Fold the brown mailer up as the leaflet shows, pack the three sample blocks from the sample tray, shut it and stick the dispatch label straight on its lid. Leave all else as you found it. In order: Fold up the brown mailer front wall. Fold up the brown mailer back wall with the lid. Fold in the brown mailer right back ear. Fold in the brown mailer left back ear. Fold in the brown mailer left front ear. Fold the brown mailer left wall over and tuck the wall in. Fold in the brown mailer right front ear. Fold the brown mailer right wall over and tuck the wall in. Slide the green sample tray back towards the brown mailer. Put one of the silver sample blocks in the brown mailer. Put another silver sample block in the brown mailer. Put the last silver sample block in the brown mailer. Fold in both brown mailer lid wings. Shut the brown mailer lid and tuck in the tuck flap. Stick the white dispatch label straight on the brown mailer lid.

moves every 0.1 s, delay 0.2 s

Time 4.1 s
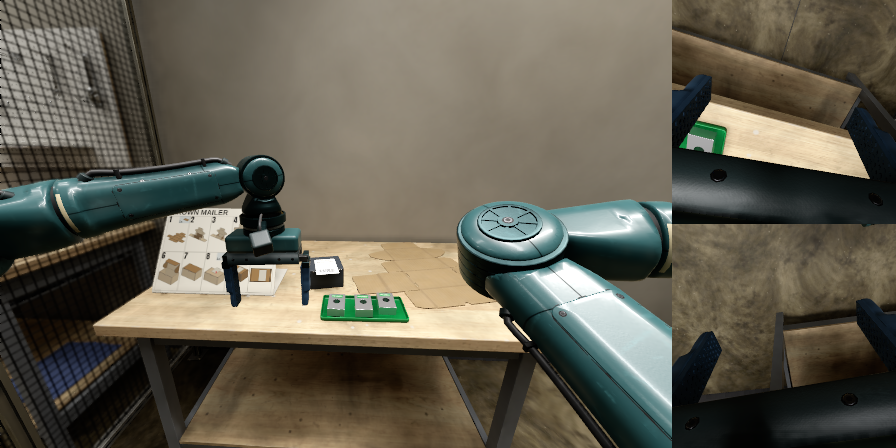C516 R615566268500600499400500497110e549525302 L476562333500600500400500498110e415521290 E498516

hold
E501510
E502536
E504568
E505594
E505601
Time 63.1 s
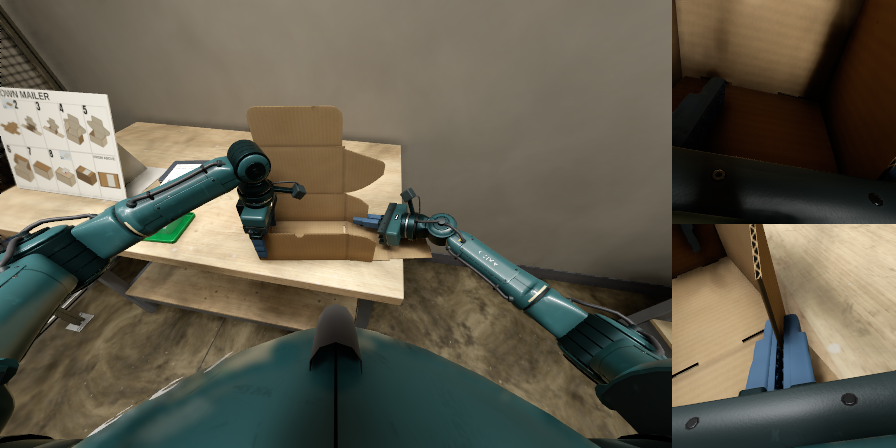C547 R517612355412526541541495591002e604592268 L462608336493600501498501400090e406567291 E500547

L494507501
L494508501500496500500
L495510501499496499500
L496510501499497497500
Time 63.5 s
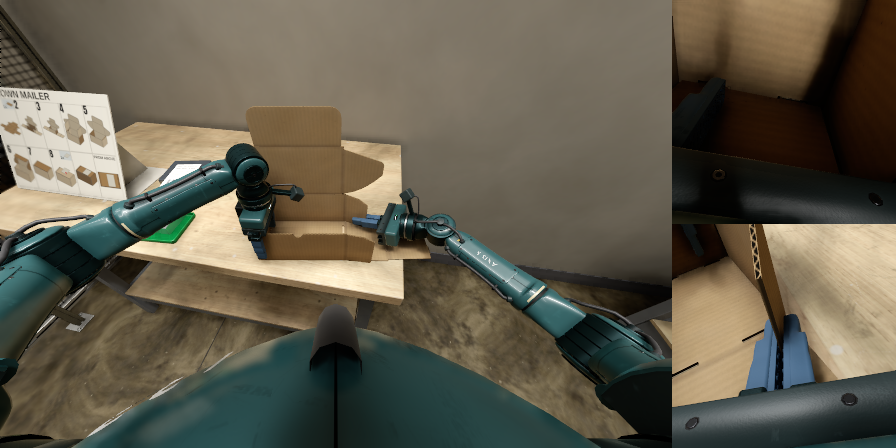C547 R517612355412526541541495591002e604593268 L461610336495600501498501400090e405567290 E500547

L498509501499497495500
L498509501
hold
L497509501
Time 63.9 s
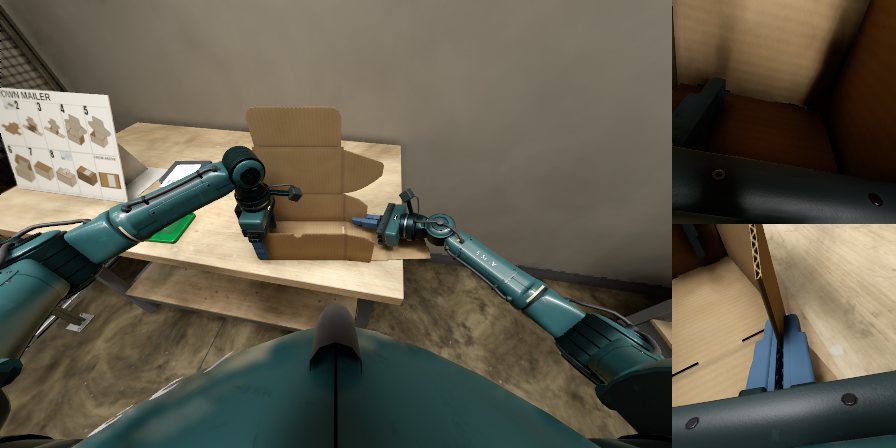C547 R516612356412526541541495591002e603593269 L462611336499600501499501400090e404568289 E500547

hold
L497509501499499498486
L496508501
hold
L495507501
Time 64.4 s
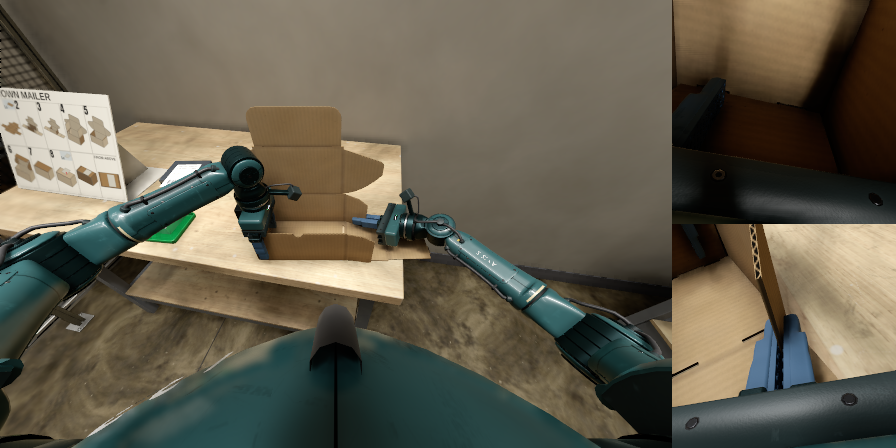C547 R516612356412526541541495591002e603593269 L462611336500600501500501400084e404568289 E500547

L496507502
L497507502
L499507503
L499507503500498500507
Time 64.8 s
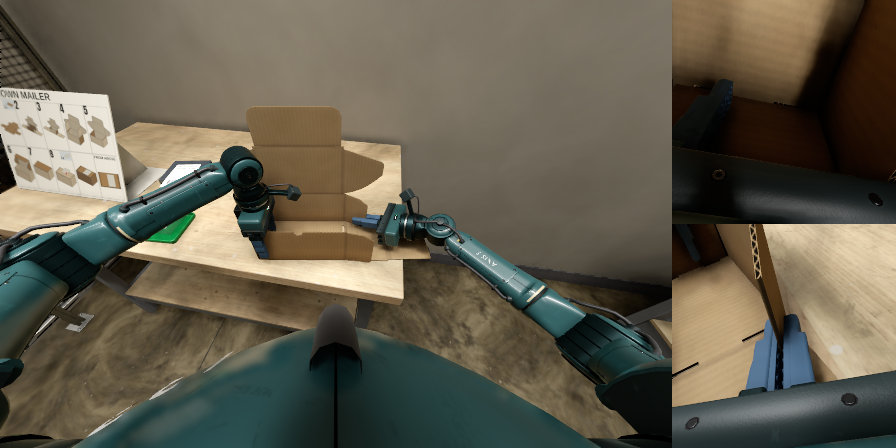C547 R517612356413526541541495591002e604593269 L462611336501600500499500400079e404568289 E500547

hold
hold
L499507502
hold
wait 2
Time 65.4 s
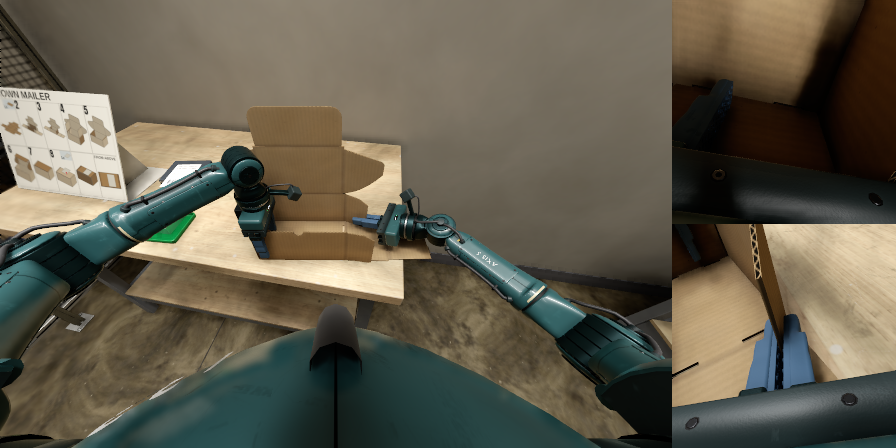C547 R517612356413526541541495591002e604593269 L462611336500600500499500400079e404568289 E500547

hold
L500500502500498499511
L501495503500499500500
L503492504501500504500
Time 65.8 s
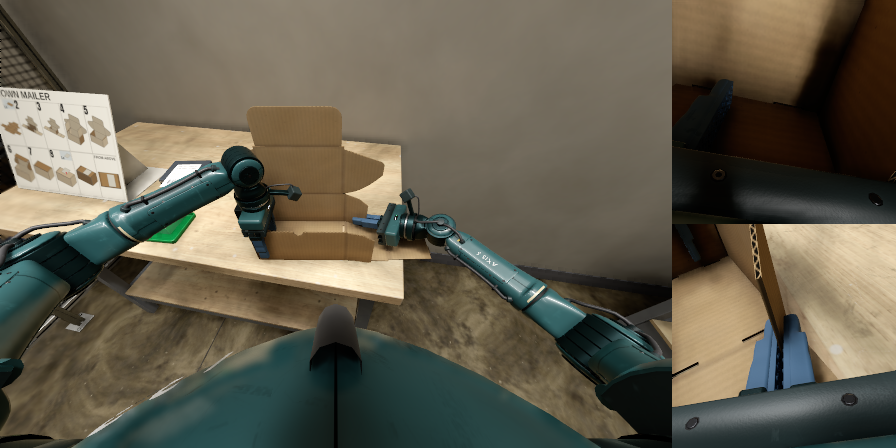C547 R517612355413526541541495591002e604593268 L462611336500600500500500400080e404568289 E500547

L503492505501501507500
L498496504500501506500
L491499503
L487500502500500501500
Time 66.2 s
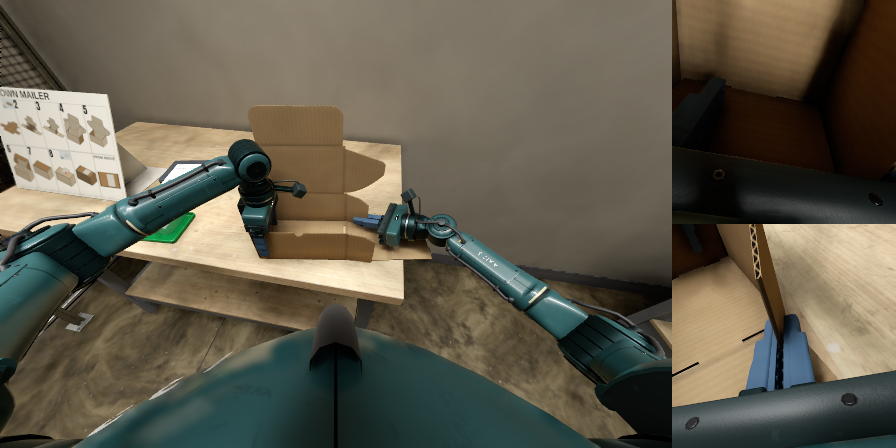C547 R517612355413526542542495591002e604592268 L462608337493600500498500400090e407566292 E500547

L483501501
L485503502
L489506502
L491509501
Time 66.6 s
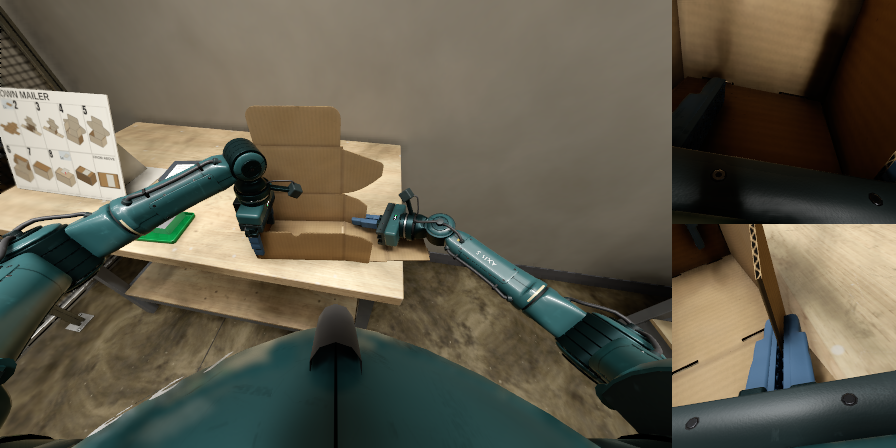C547 R516612355412526540540495591002e604592269 L460608337495600501494501400090e405566291 E500547

L491509501500496502500
L491510501500496501500
L492511501500495500500
L494511501499495498500
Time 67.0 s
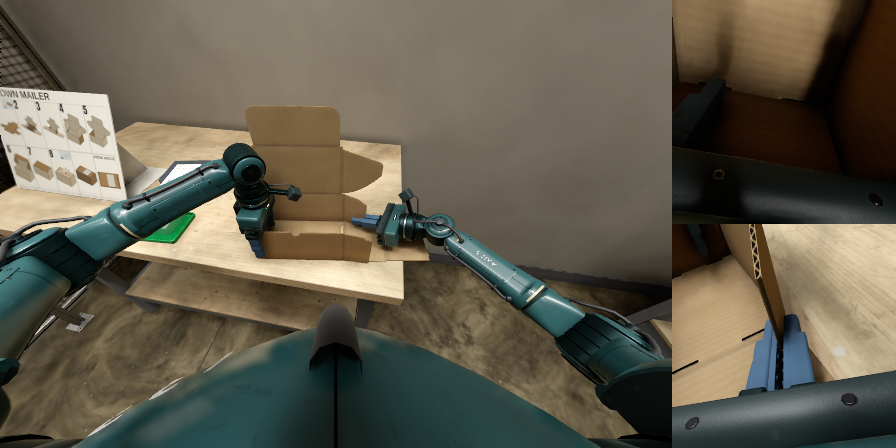C547 R516612355412526540540495591002e603593269 L460611337496600501494501400090e405567290 E500547

L496511501499496496500
L495511501499497497500
hold
hold
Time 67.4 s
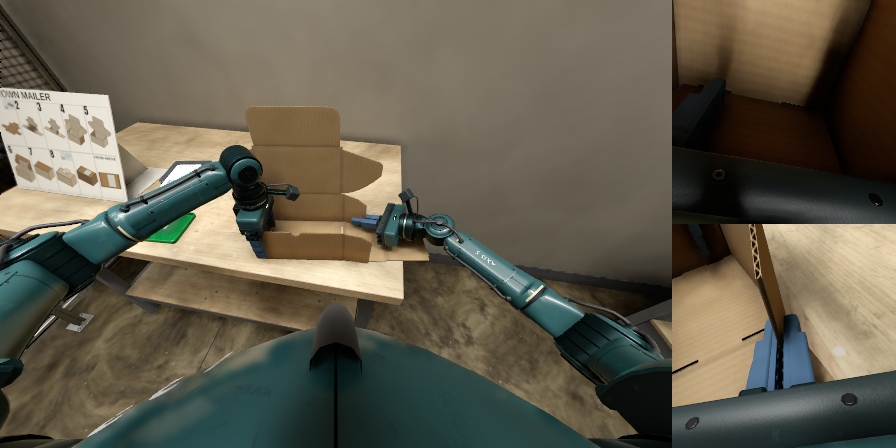C547 R516612355412526540540495591002e603593269 L460611338500600502496502400090e404568289 E500547

R500501501500500500500 L495510500
hold
hold
hold
R499501501500500500500
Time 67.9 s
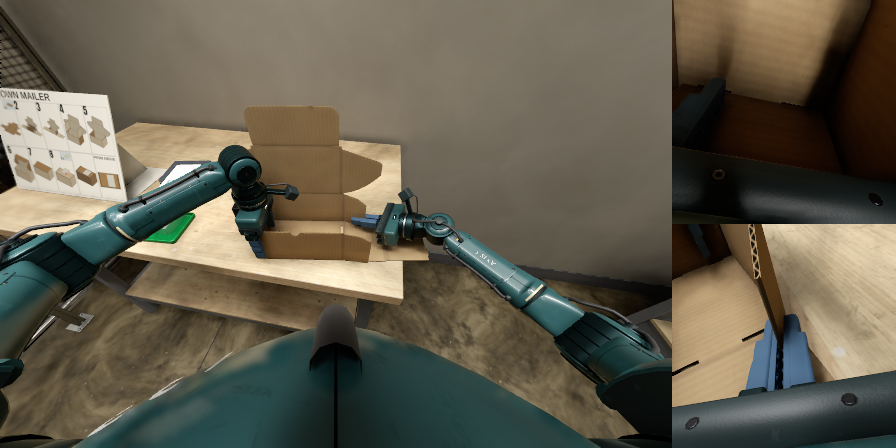C547 R516612355412526540540495591002e603592269 L460611338500600502496502400090e403568289 E500547

hold
hold
hold
R499501501500500500500
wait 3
R500501501500500500511 L507499494498499491460
L518488487498500482460
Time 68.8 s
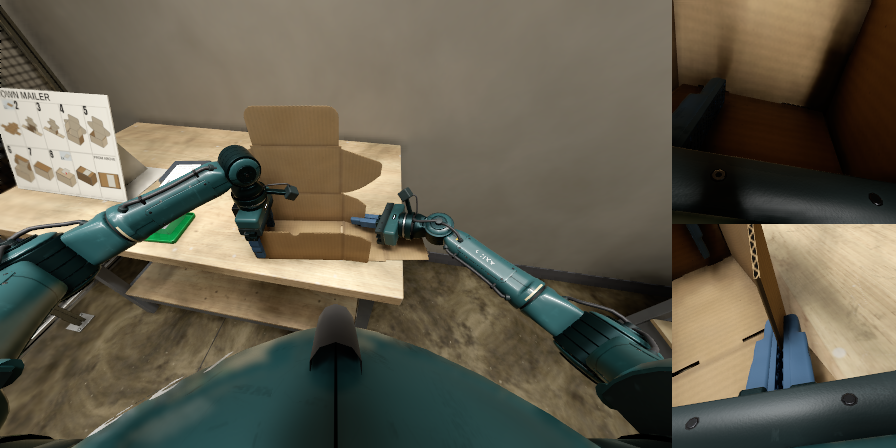C547 R515612356412526540540496591002e603592269 L460611338500600502497502400090e403568289 E500547

L523480484499501475460
R501500500 L522478484499500472460
R504498499502500500500 L518482486498500470460
R509494498503502500500 L515485488499500470464
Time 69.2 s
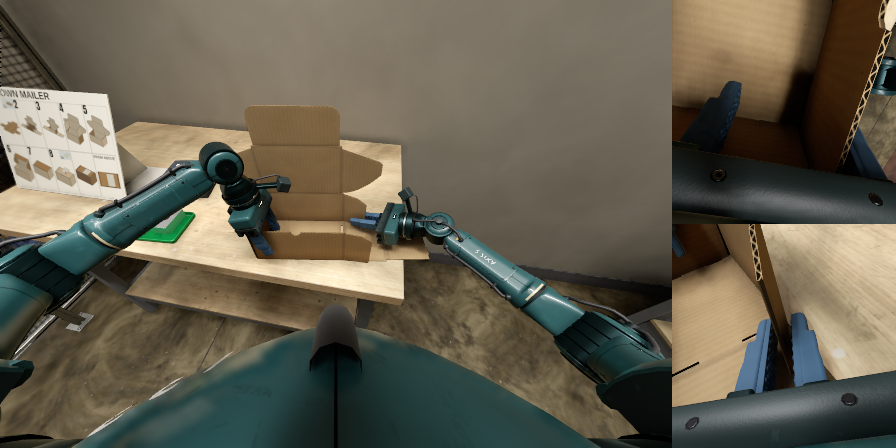C547 R516612355412526540540496591013e603592269 L467605332526596500496501400063e400570284 E500547

R512490496498507499500 L512489491499500473500
R513487493493512497500 L509493493499500475500
R511487493493511498500 L506496496499500480500
R505492496496506500500 L502499498
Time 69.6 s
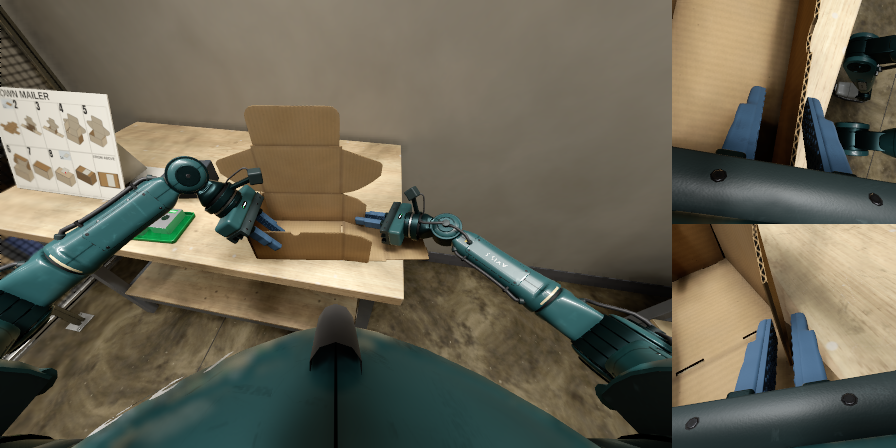C547 R521608354417530548549497587013e611587267 L473599327567574498496501400022e392576270 E500547

hold
R500501500500500500500 L500500500
hold
R500500500
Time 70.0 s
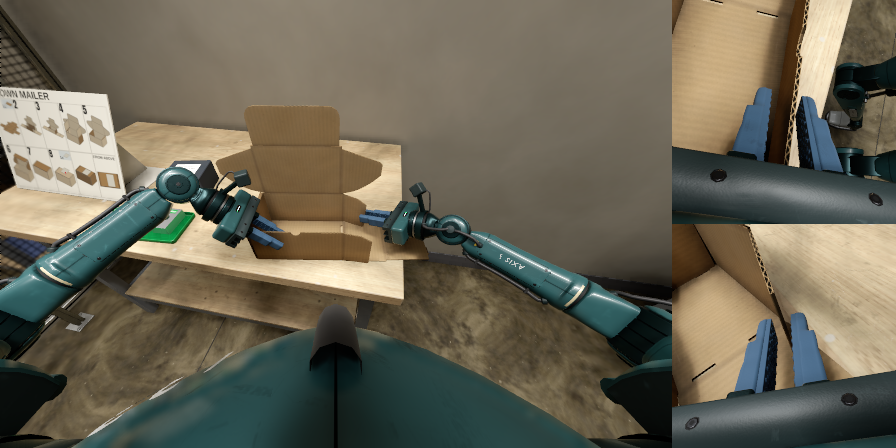C547 R522606352420531551554500584013e615583267 L474599326573568497496501400022e391577268 E500547

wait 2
R500499500 L500501499
hold
R500500499 L500501499
hold
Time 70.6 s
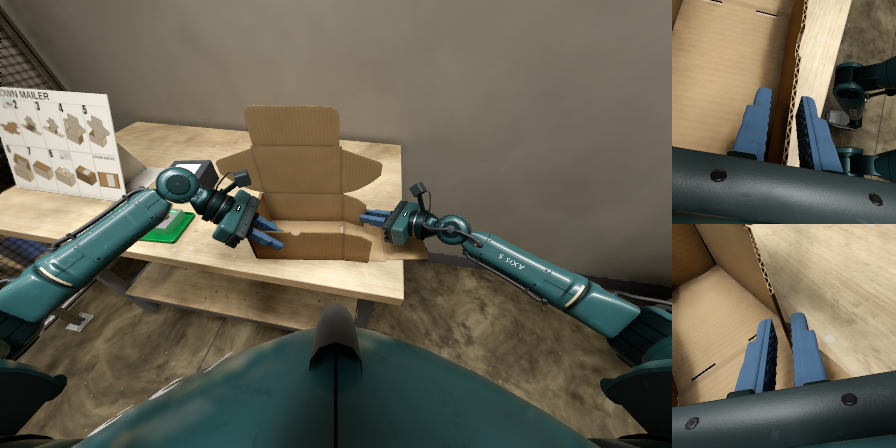C547 R522605353420531551554500584013e615583267 L474599326573568497496501400022e391577268 E500547

hold
L500500500500500499478
hold
hold
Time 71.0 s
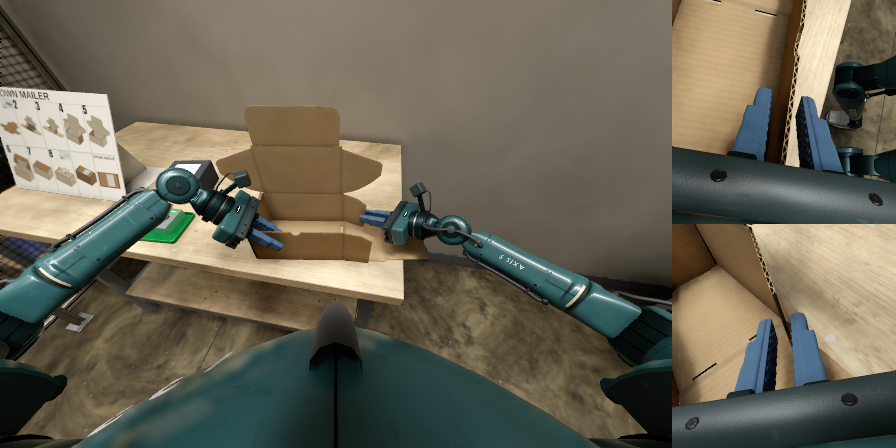C547 R522605352420531551554500584013e615583267 L474599326573568497496501400019e391577268 E500547

hold
R499500500500499500500
R495501495499490497500
R490501488497479495500
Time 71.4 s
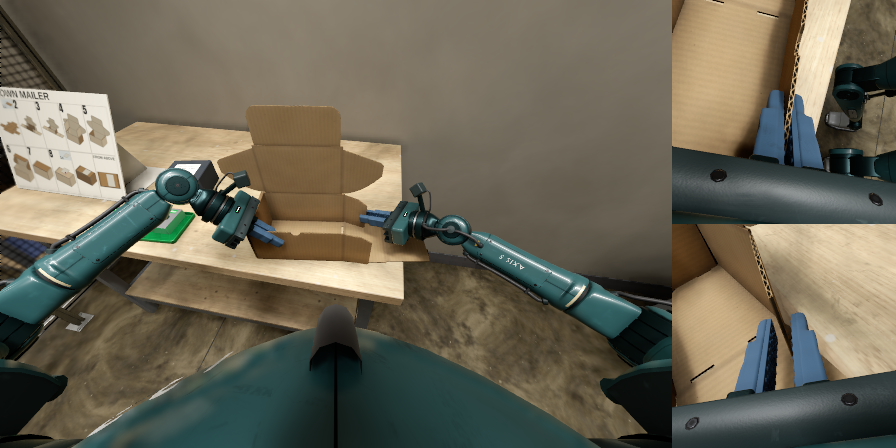C547 R522605352420531551553500585013e615583267 L474599326573568497496501400003e391577268 E500547

R487499485498473497500
R486499486500473500500
R481499487501477502500
R476499489501482502500
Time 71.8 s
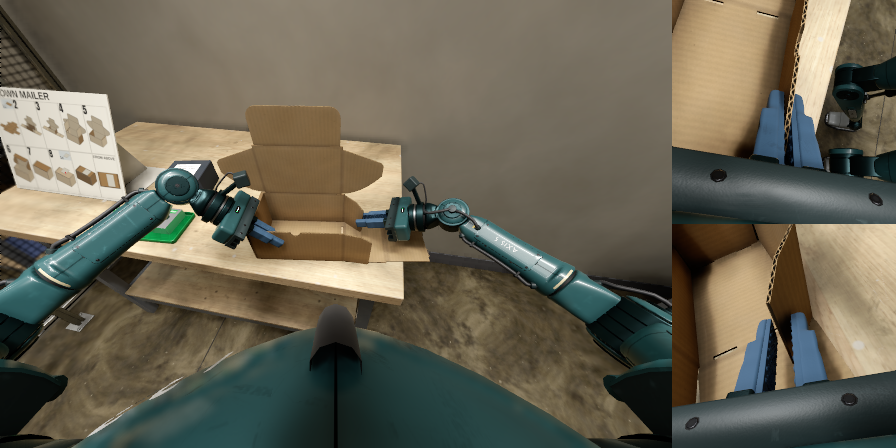C547 R517606347409537520521500598014e609584273 L474599326573568497496501400003e391577268 E500547

R471499493500490501500
R471500500500498500500
R473502507499507500500
R475502513499513500500
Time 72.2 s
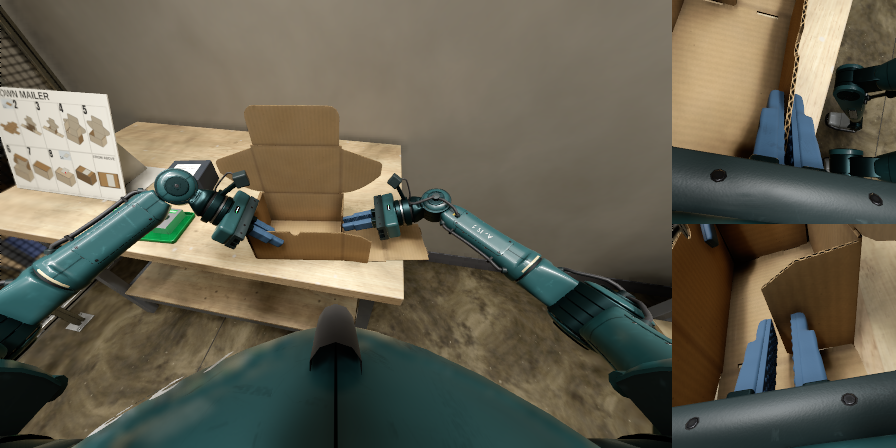C547 R506605344406535505505500600013e600586279 L474599326573568498496501400003e391577267 E500547

R478502520500519499500
R482501524500522499500
R490500516500515500500
R499499505
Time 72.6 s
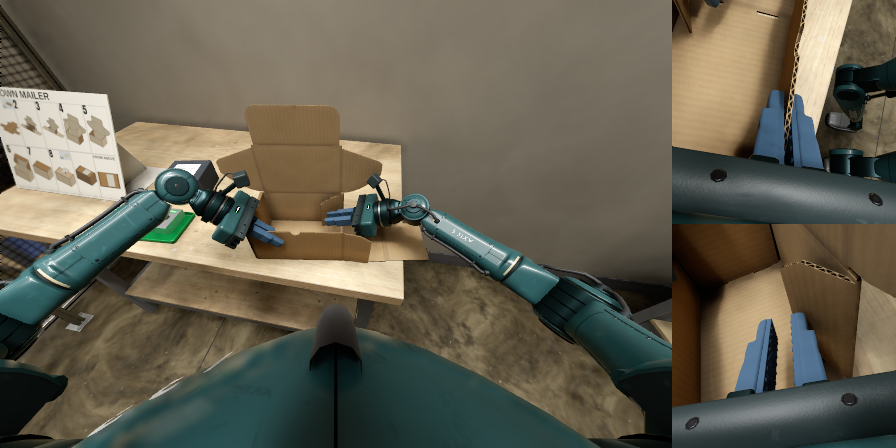C547 R498606351410536525527500596013e598586281 L474599326573568498497501400003e391577267 E500547

R517498493499493497500
R535495482499483494500
R547494478498482490500
R550494476498485486500
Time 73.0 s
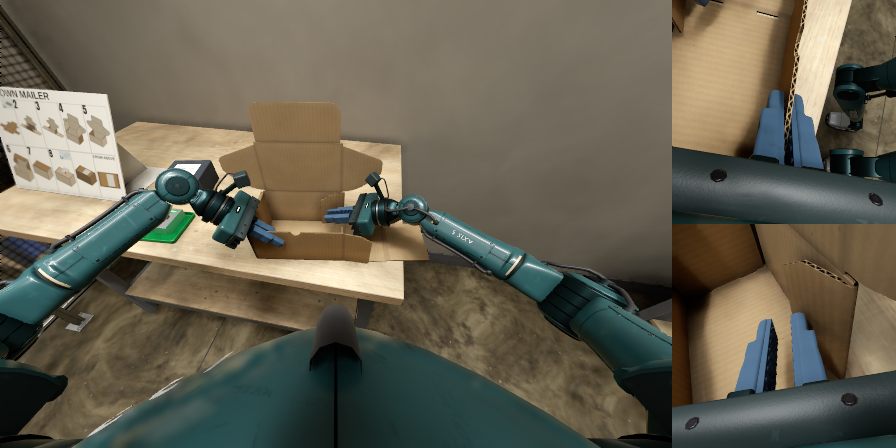C547 R501605351411539526528500596013e599585281 L474599326573568498496501400003e391577267 E500547

R551495476498488483500
R550497476498490481500
R539499469498493482500
R524500460498496484500
